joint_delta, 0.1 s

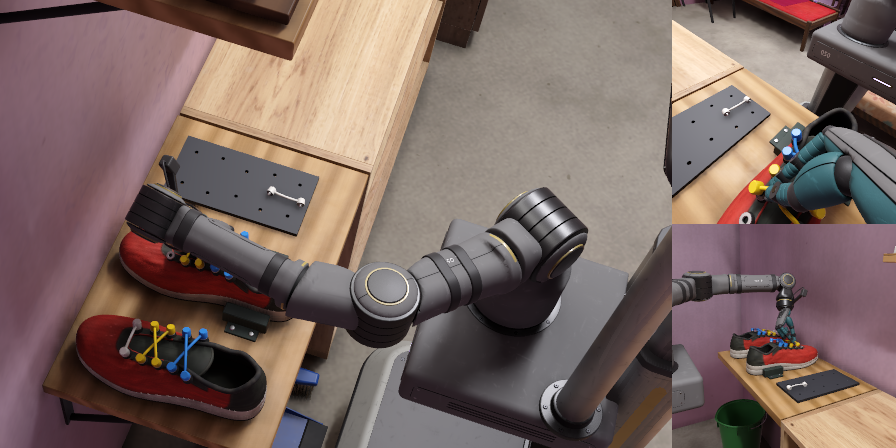R joints -55 85 -88 66 57 100 167, 523 70 100, 39 -37 -84, -92 -21 -33, 0, tips 12 35 105, 14 44 106, 6 37 54. Torso joints 459. Base. Camera 217 901 1515, 7 -54 -84, -95 -30 11

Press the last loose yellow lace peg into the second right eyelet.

R553525470420549564559501t501509497i502489497m500500501 T502 B500500500
